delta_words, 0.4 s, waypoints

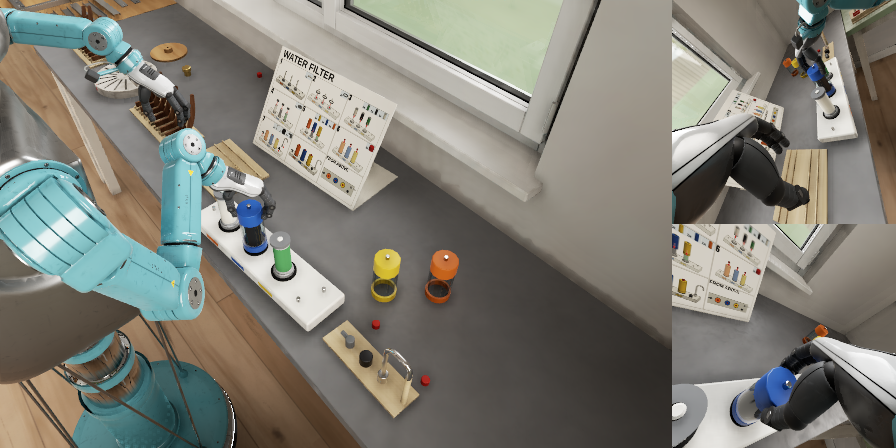R -192 792 778, 0 100 3, 100 0 -1, 50, tips 15 12 124, 24 77 125, 7 77 125. L -419 714 1026, 0 100 0, -98 0 18, 62, tips 15 -8 125, 24 -85 126, 6 -85 126. Base. Camera 948, 0 73 68, 100 0 0

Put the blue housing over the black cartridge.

R down 1 near 2 ccw 1 close 13t500499500i500499500m500499500 L right 0 open 1t500500500i500499500m500500500 B500500500
